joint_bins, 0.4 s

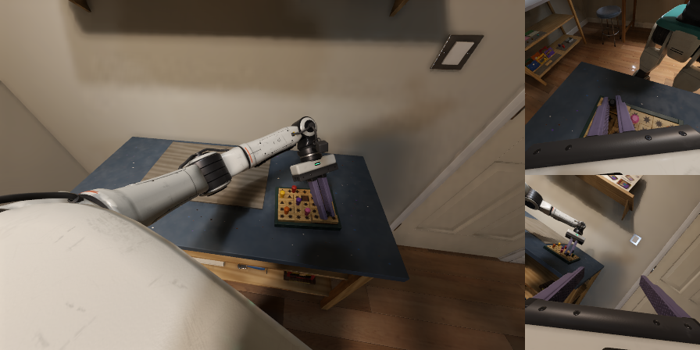R joints -37 22 66 121 -54 75 -87, 314 -398 244, 81 58 -7, 56 -72 40, 128. L joints 59 14 -47 50 -89 100 -95, 495 45 55, -40 -59 -70, -83 56 0, 16. Torso joints 355. Base. Head 33 46. Camera 138 44 526, 59 38 -71, 54 -84 0

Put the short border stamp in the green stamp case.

128 128 128 128 128 128 128 255 128 127 127 125 127 127 125 0 128 128 128 128 128 128
